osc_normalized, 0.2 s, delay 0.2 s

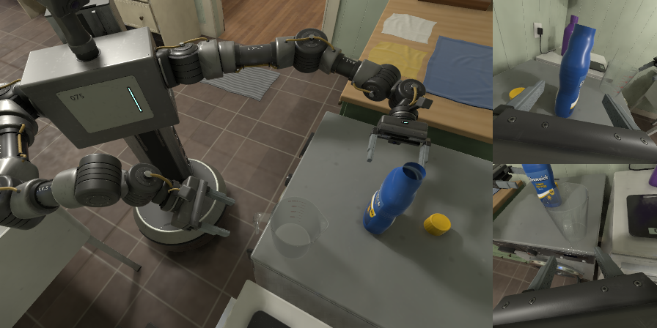R 563 252 125, 32 73 -61, 92 -39 1, 70. L 558 701 138, 78 -58 -21, -60 -80 0, 110. Camera 834 266 721, -56 10 -82, 28 96 -7

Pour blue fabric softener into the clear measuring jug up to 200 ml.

[0.008, 0.022, -0.010, 0.000, 0.000, 0.000, -0.27, 0.019, -0.011, -0.048, 0.000, 0.000, 0.000, -0.99]
